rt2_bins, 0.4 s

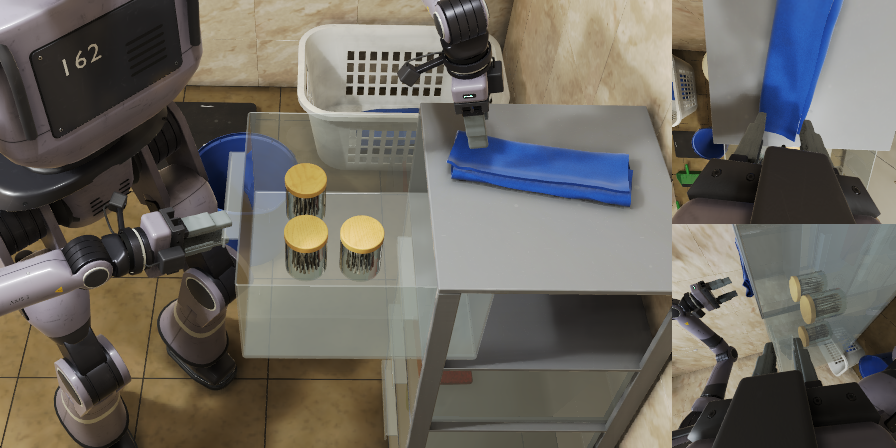R 287 42 185, 26 94 -21, -6 -20 -98, 27. L 484 403 297, 20 16 -97, 62 -79 -1, 50. Camera 1005 -476 1258, -43 47 -77, 71 70 3

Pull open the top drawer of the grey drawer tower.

0 128 128 128 128 127 129 111 128 128 128 128 128 128 120
